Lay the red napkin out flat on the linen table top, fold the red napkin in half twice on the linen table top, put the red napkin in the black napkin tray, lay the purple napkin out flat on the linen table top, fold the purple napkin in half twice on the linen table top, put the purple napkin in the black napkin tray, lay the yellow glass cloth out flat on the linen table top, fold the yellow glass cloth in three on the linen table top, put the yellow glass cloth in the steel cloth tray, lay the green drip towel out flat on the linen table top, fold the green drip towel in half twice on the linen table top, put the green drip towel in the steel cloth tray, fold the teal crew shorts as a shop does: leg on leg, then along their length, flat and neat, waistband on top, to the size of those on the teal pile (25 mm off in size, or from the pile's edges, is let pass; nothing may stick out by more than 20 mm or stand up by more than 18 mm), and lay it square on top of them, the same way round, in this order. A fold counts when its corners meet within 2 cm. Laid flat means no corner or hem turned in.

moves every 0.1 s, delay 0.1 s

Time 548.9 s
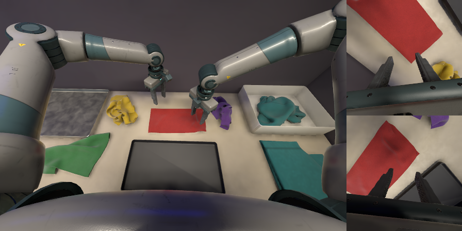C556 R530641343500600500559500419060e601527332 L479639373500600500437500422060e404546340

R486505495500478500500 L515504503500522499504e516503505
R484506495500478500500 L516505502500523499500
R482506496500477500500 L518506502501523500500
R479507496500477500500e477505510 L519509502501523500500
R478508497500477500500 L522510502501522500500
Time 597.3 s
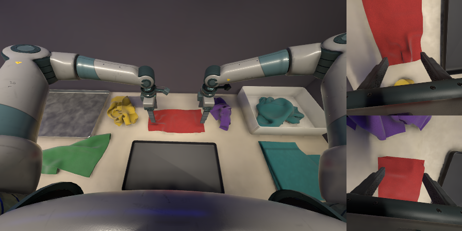C556 R540651357500600500497500400103e611547330 L471652356500600500497500400087e392558335

hold
R500499499500500500496
hold
hold
hold
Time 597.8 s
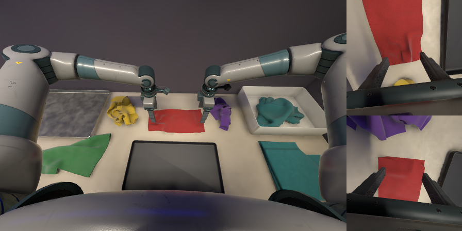C556 R540651357500600500497500400100e611547330 L471652356500600500498500400085e392558335

L496509499501500500503
L491520499501500500495
L485536499
L482545500500500500500
L486541500
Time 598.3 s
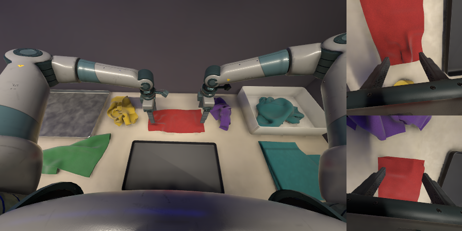C556 R540651357500600500497500400100e611547330 L469657356500600500498500400080e391561335

L492531499
L497522499
L500517498
L501513499
L500508499
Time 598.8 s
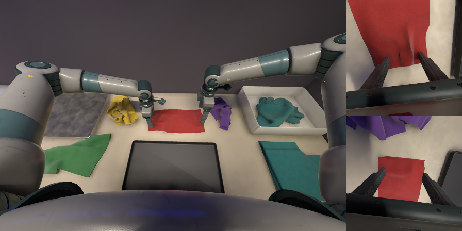C556 R540651357500600500497500400100e611547330 L465671356500600500498500400080e390569333

L500504499
hold
L500503499
hold
hold
L500503500500500500503
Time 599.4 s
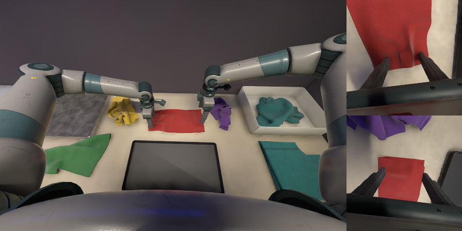C556 R540651357500600500497500400100e611547330 L465672357500600500498500400080e391571333

L500503500500500500508
L500503501
L500502501500500500506
L500502502
L500502503500500500506
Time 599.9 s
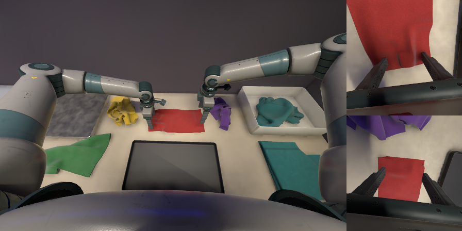C556 R540651357500600500497500400100e611547330 L465672358500600500498500400093e391571333

L499502503
L499503503500500500505
L499502503
L499502503500500500503
hold
